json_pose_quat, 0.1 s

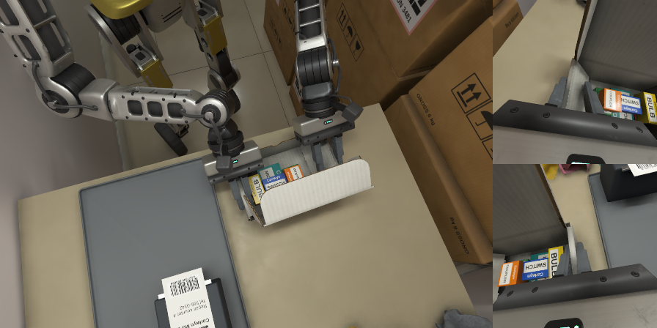R 544 -191 45, 71 -30 -64, -39 -92 0, 9. L 609 -3 59, 71 -28 -64, -37 -93 0, 32. Base. Camera 607 -250 642, -20 19 -96, 67 74 1
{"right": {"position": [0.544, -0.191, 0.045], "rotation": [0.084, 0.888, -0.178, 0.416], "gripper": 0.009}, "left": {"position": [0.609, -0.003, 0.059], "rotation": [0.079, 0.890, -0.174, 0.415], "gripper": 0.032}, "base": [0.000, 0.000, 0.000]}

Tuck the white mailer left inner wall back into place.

{"right": {"rotation": [0.082, 0.889, -0.175, 0.414], "gripper": 0.007}, "left": {"position": [0.620, -0.001, 0.055], "rotation": [0.080, 0.890, -0.174, 0.414], "gripper": 0.027}}
